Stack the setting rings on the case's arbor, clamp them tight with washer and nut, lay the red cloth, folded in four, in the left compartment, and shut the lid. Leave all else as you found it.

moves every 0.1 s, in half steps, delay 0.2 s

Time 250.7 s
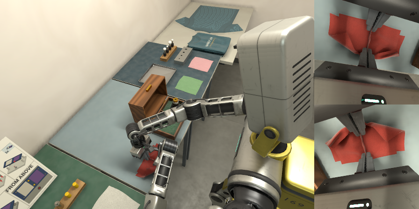C547 R473720366519598489453500412002e531657392 L487719359474596514548500588002e484673282

L498506498498500500492
R502506500500502498504 L498508500498500500505
L500506500
hold
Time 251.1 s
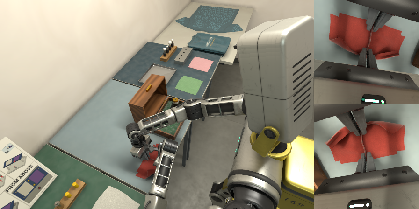C547 R473720366519598489453500412005e531658393 L487719359474596514548500588005e484673281

R502506500500500500506 L500506500500500498505
hold
R502506500500500498505 L500506498500500500505
hold
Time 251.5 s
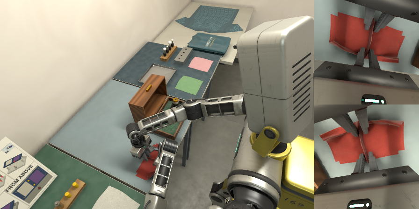C547 R473720366519598489452500412013e531658393 L487719359474596514548500588014e484673281

R500506498500500500505 L498508498498500500505
hold
R502506500500498500506 L500506498498500500505
hold
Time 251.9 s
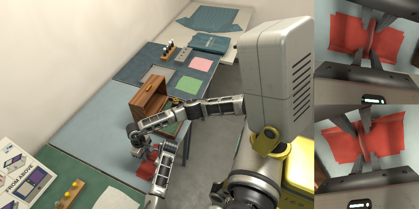C547 R473720366519598490452500412023e531658393 L487719359474596514548500588023e484673281

R502508500500500498505 L500506500500500498505
hold
R500506500498500498505 L498508498500500500505
hold
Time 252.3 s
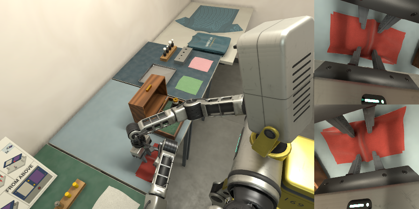C547 R473720366519598490452500412033e531658393 L487719359474596514548500588033e484673281

R500506498500500500505 L498506498498498500505
hold
R502506500500500500505 L500508500498500500505
hold
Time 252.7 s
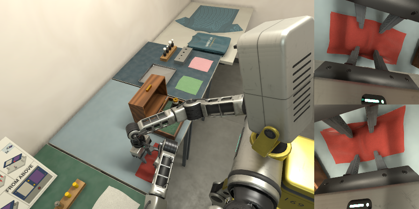C547 R473720366519598489452500412042e531657392 L487719359474596514548500588042e484673281

L500506498
hold
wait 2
R502496500 L500496500500500500500
R503486503 L502484502502500502500
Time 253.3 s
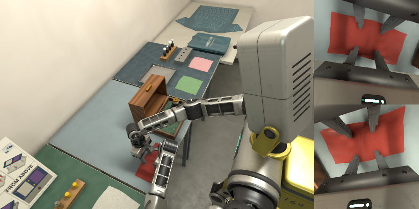C547 R473720366519598490452500412046e531658393 L487719359474596514548500588047e484673282

R506478510500500502497 L506474510503500507497
R512478519501500504500 L510472519502500509500
R518486529501500504500 L514482528502500509500
R521496532499500504500 L519492533502500509500
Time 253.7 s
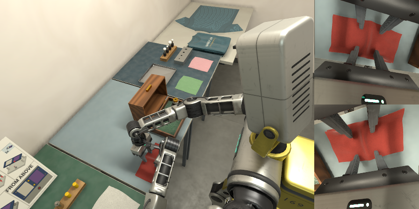C547 R474716368518598490452499412044e532657395 L488715360471595515548501588044e484673283

R521500534499500504500 L521496536502500509500
R523500534499500504500 L521498536503500507500
R523500534501500504505 L521498536503500507505
R523500534 L521498536502502509500
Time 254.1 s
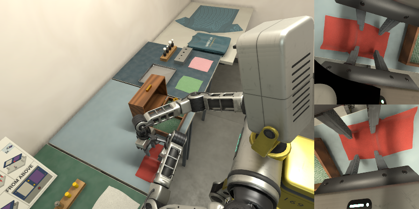C547 R479715375514598490453498412044e538659405 L492713368465592516547502588044e486673291

R521506532500500502497 L519502535503502507497
R518512529500500502500 L517508533503500505500
R512514519 L513512524e511498523
R508514512 L507512514502500502500
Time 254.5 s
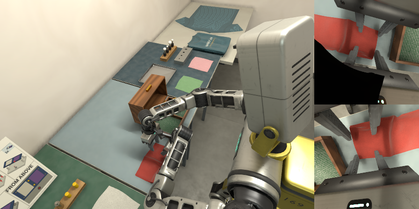C547 R483716382512599490453497412046e544660413 L496714375461590518548503588046e490673299

hold
L502504500
hold
hold
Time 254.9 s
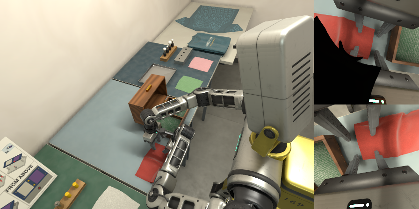C547 R485718384512599490452497412046e546661415 L498715378459589519548503588046e491673302

hold
R498504498 L498506500
R498510498500500502500 L495518497
R498514498 L493520496
R500510498 L496512499
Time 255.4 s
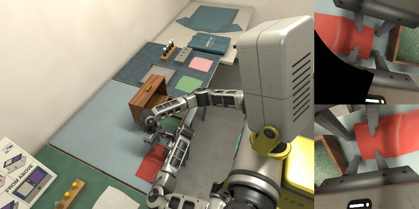C547 R485719384511599490453497412046e546661415 L498717378459589519548503588046e491674302

R500508498 L498508502
R500508498 L498506502
R500508498500500500500 L498506502
L498508502498500500500
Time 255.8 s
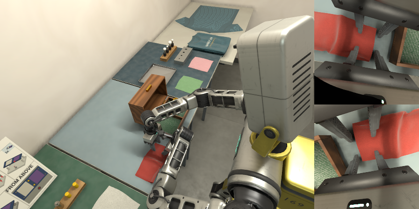C547 R485720384511599490453496412046e547662415 L497719378459589519548503588046e492674301

hold
R500506498 L498506502
hold
hold
hold
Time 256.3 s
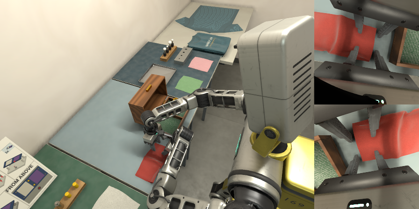C547 R485720384510599491452497412046e547662415 L497719378459589519548504588046e492674301

hold
L498506500
R499508496 L496506499
R499506496498500500497 L497506497500500500497
R497506493 L495506497
R498506491498500502494 L495506495498500500496
R498506491 L493506494
R497506493498500500495 L495506495500500502495
R498506491 L494506492
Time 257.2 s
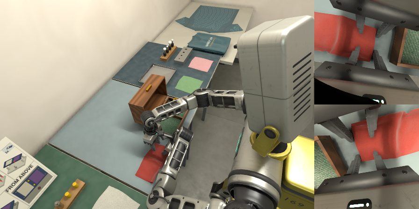C547 R484720383510599490452496412039e546662414 L496719377459589519548503588040e491675300

R498506491496498499497 L493508494498500500497
R498506491 L493508494
R497506493498500502496 L495506495498500500497
R496506491 L494506492
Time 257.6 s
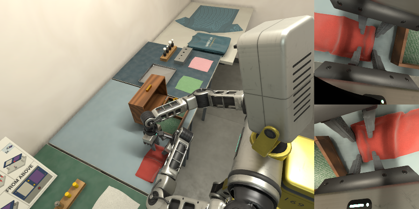C547 R484720383510599490452496412031e546662414 L496719377459589519548504588031e491675300

R498506491498500500497 L495508495500500500496
hold
hold
R499506496
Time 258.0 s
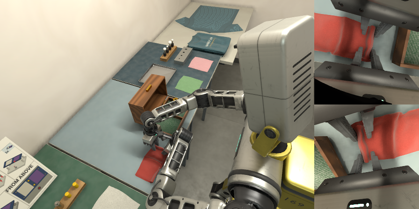C547 R484720382509599489452495412025e546662414 L495719376459589519548504587024e491675299

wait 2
L497506497498500500504
R497506493 L497506495
R497506493498498502496 L495506495498498500492
R496504491 L495506495498498500490
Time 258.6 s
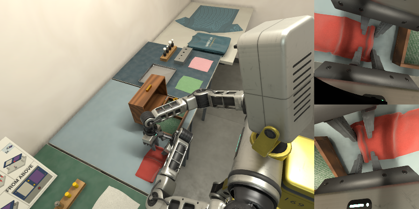C547 R484720382510599489452495412025e546662414 L495719376458589518548505587027e491674299

R497504493498500500496 L495506493
R497504493496500499500 L497508495
R499506494498500502497 L495506495498500502496
R497506493 L495506493
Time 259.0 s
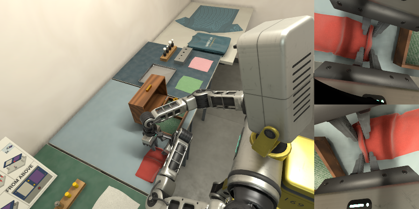C547 R483720381509599488453494412017e545662413 L495719375458589518548505588018e491674299

R497506493498500500496 L497508495498500500497
L495506493
R499504496498500500497 L495506493496500499497
R497504493 L495508493
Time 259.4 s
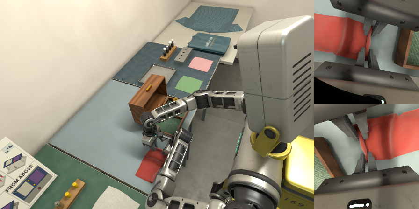C547 R482720380508599487452493412010e545662413 L495719374458589517548506588011e490674299

R499506496 L497508495498500502497
hold
hold
hold
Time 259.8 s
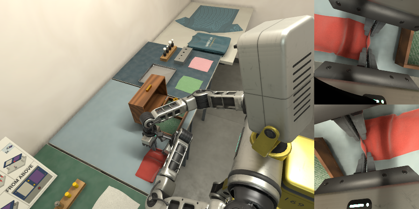C547 R482720380508599487452492412005e545662413 L494719374457589517548507587004e490674298

R499504496
L497506493498498500490
hold
R498506498 L497508495
hold
R498504498
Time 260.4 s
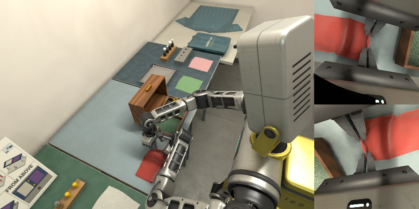C547 R482720380508599487452492412005e545662413 L494719374457589517548507588004e490674298

hold
R498506498
hold
hold
R498504498
hold
R498506498
hold
hold
R498504498
hold
R498506498
hold
hold
R498504498
hold
R498506498
hold
hold
hold
R498504498
hold
hold
R498506498
hold
hold
hold
R498504498
hold
hold
R498506498
hold
hold
hold
R498504498
hold
R498506498
hold
hold
R498504498
hold
R498506498
hold
L497506495
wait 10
R498500498 L497502495
R499494496 L497496495
R497484495 L497484493
R495474495 L497474493
R495466495 L497468493
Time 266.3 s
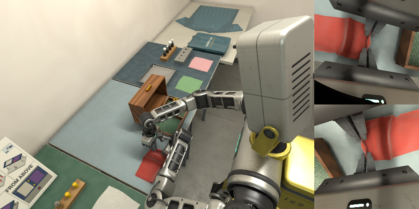C547 R482720379509599487452492412005e545662413 L494719373457589516548508588003e490674298

R495462493 L497464493
R495460493 L495462493
R495464493 L495464493
R495472495 L497472495
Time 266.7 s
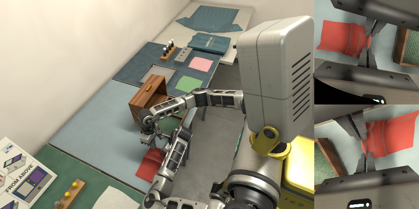C547 R481711378509599487453492412005e544659413 L493711372457589516548508588003e488672298

R498480498 L498480498
L500490498
R500498500
hold
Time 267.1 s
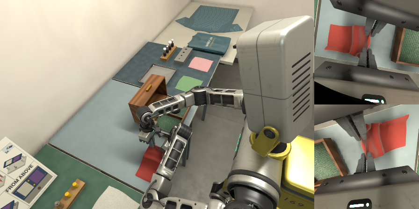C547 R481706377508599487452492412005e542657413 L493705371457589516548508588003e487670298

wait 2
R497484495 L499484496
R495466493 L496466491
R494448490 L494450490e479470501
R494440490 L494440490e470448507
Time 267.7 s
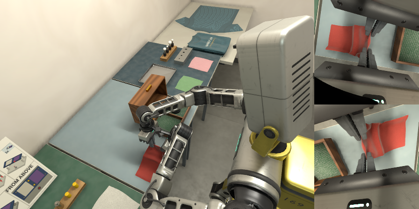C547 R480704376509599486452492412005e542656413 L492704370457589516548508588003e486670298

R495438493 L497436493e467438509
R499440496e490456508 L499440496e469432511
R500440498498502500500e494442517 L500442500498504498500e471428510
R503442505500508500500e498446518 L502442502498508498500e476424507
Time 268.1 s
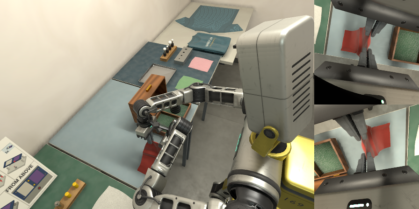C547 R479692374508599487452492412005e539651413 L491691368457589516548508588003e481660299

R507442514500516500500e507450524 L505442505500516500500e479422501
R512442519498524500500e514456528 L506444508500524500500e482424496
R515448524498532500500e520470529 L508450512500532500500e486432491
R517456526500534500500e522472530 L509456514498534500500e490452490
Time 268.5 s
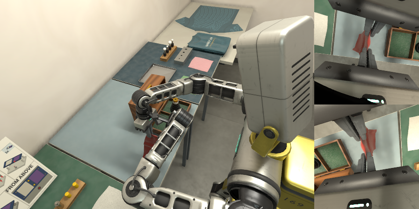C547 R480679375507599486447492416005e539639417 L492678369458589518554508584003e475643300

R519468525500532500500e528474531 L507468514498534500500e494476490
R517478524500530502500e530482530 L505478513500532500500e496486491
R517488524500530502500e529494527 L507486514500528502500
R517492522498528500500e524496522 L507490516500528502500
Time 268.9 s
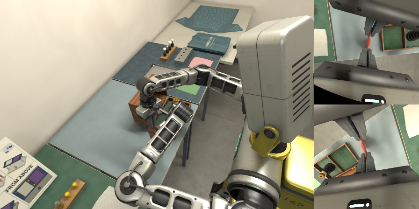C547 R484669381503599484428491431005e544632424 L493668372464589527573509568003e473633298

R517492524498526500500 L508494518500528500500
R517492526500526502500 L506494518500526500500
R518494527500526502500 L508494520500526502500
R520496527500528500500 L510494521500528502500
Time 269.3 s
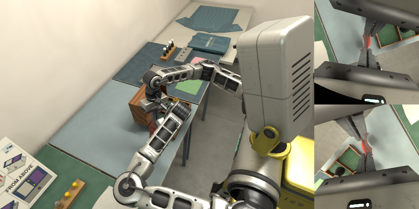C547 R488666386499598483415490449005e550631429 L495666375470589534586510551003e472631297

R523496526500528500500 L510494521500528502500
R521496525500526502500 L509496523500528502500
R520496527500526502500 L509496525500526502500e504512509
R520496527500526502500 L511496525500526502500
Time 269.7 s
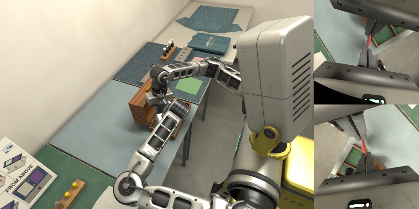C547 R492665392494598484406489468005e557631434 L497664380476589539594511532003e472631298

R522498528500526502500 L510498527500528502500
R522498528500526502500 L510498527500528502500
R522498528500528502500 L510498527500526502500
R524500528500528502500 L510498527502526502500
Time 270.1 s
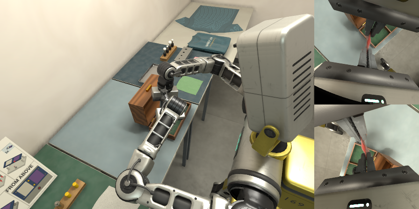C547 R497664398489598485402487488005e565630438 L499664385484589543599513512003e473632300

R524500530500526502500 L512500529502528502500
R524500530500526502500 L513502532500528502500
R526502531501526504500 L513504534501526504500
R527504533501526504500 L515504534501526504500
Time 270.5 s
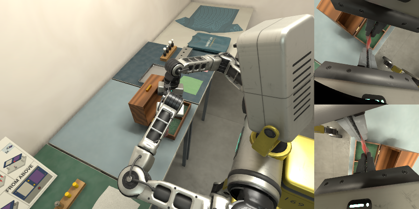C547 R502664405484598487402485509005e574631442 L502663392491588546599514491003e475632304

R527504533501526504500 L515502534501526504500
R525504533502526502500 L515502534501526504500
R524504530502524502500 L513504532503524505500
R523504526502520502500 L512504529502522502500
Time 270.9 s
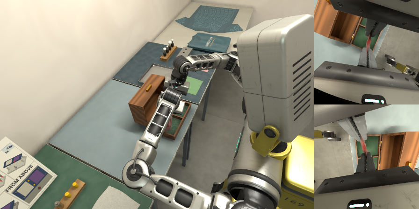C547 R508665412479597492406482528005e584631444 L505664399498588547594517471003e477633309

R518502521502516502500 L509502523502516502500
R511500515502510502500 L507502516502510502500
hold
R502500502500502500500 L500500502500502500500
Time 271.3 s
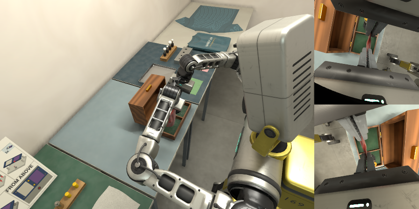C547 R513666418476597497412479543005e591631445 L507665406504588548588520457003e480633313

hold
R500500500
hold
hold
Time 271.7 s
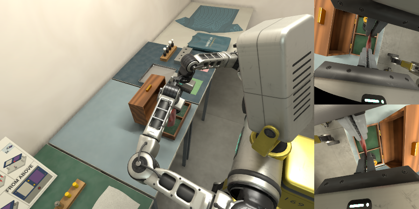C547 R514666419475597497413479545005e593631445 L508665407504587548587521455003e481633314

hold
hold
hold
hold
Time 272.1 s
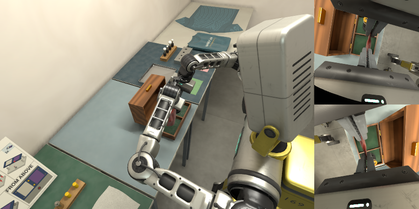C547 R514666419475597497413479545004e593631445 L508665407504587548587521455003e481633314

hold
hold
hold
hold
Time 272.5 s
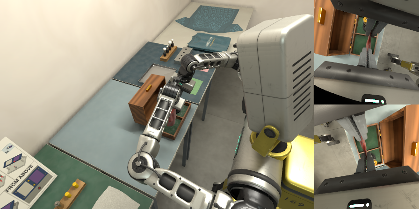C547 R514666419475597497413479545004e593631445 L508665407504587548587521455003e481633314

R502502498498500498500 L503502497498500498500
R503504495497500495500 L505504495497500495500
R506506493497500493500 L506506493497500493500
R506508493495500493500 L506508491495500493500
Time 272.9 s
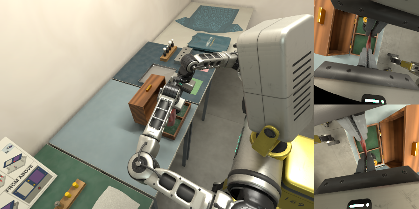C547 R514666418476597497413480545005e592631445 L508665406505588548587520455003e481633314

R506510491495500493500 L506510491496500491500
R506512491496500491500 L506512493496502491500
R506516493496500491500 L506514493494502490500
R508516494496500491500 L506516493494500492500
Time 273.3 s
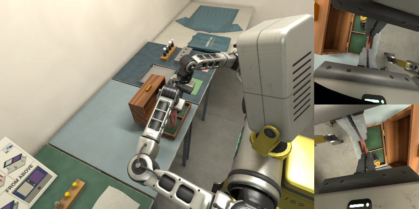C547 R515667417481598494412485545004e591631445 L509667405510588546588514455003e480635313

R507516495495500493500 L507516495495500493500
R505516495495500493500 L505516495497500493500
R503514497 L503514497497500495500
R502510498498500498500 L502512498
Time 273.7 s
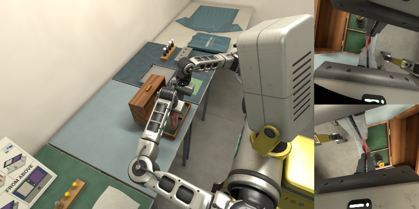C547 R517671415487599491411493546004e590633445 L511670403516589542588506454003e481638313

L502506498498500498500
hold
hold
R500500500
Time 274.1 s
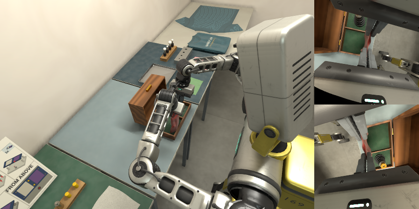C547 R517673415490599489411496546004e589633445 L511673403518589541589504454003e481639313

hold
hold
hold
hold
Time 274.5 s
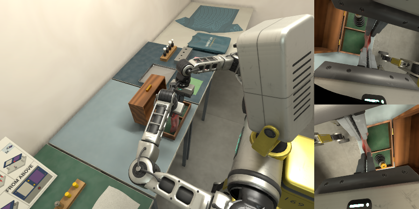C547 R517673415490599489411496546004e589633445 L511672403518589541589503454003e481639313

R500506498500500498500 L502506498
R502510498 L502512498
R502516498498500498500 L502516498498500498500
R500518500498500498500 L500518500
R495518503 L495518503
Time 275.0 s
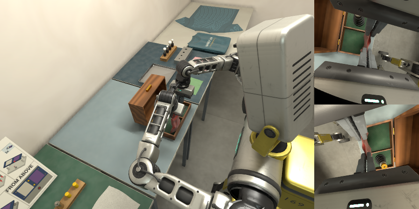C547 R517675415491599489411497546004e589634445 L512674403518589541589503454003e481640313

R491516504 L490516506
R488514508 L488514508
R484510509 L486510509
R482508508502500502500 L484508509502502502500
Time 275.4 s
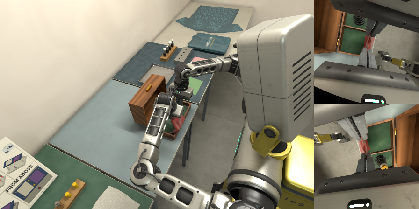C547 R516678415492599489411498546004e588635444 L511678403519590540589502454003e481642312

R484508509503500505500 L482508508503500503500
R486508509503500505500 L482508508503500505500
R486508509503500507500 L484508509503500505500
R484508509503500507500 L486508509503500507500
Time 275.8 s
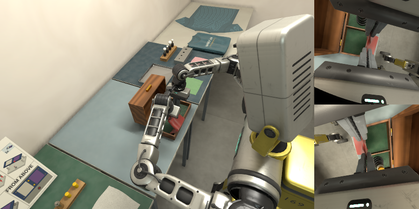C547 R512681417490599490411495546004e587636444 L506680405517589542589504454003e481643313

R486510509503500507500 L486510507503500507500
R488510508505500507500 L488508508503500507500
R490508506505500507500 L488508506505500507500e495496495
R493506505503500505500 L493506505
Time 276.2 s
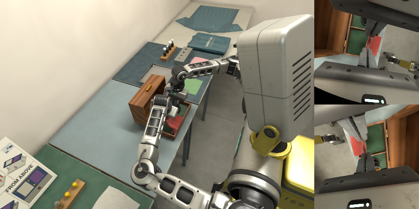C547 R509683419485598492412490545004e586637444 L503682407513589543588509454003e482643313

R495504503501500504500 L495504503502500502500
hold
hold
hold
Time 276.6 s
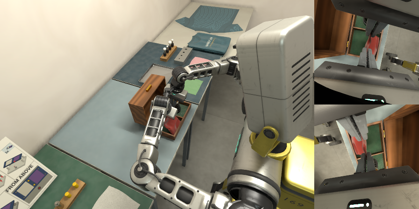C547 R508684420481598494412486545004e587638444 L502683408510589545588513454003e481643313

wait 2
R495496503 L496498501
R490494506500500498500 L491494504
R486490507 L486490507
R484488509498500498500 L484488509498500498500
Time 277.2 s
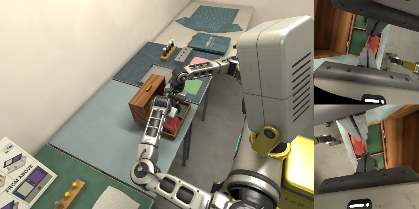C547 R508684420481598494412486545004e587638444 L502683408510589545588513454003e481643313

R481488510 L481488510
R479490512 L481488510
R479490510500500498500 L481488512498500498500
R481490510 L481490510
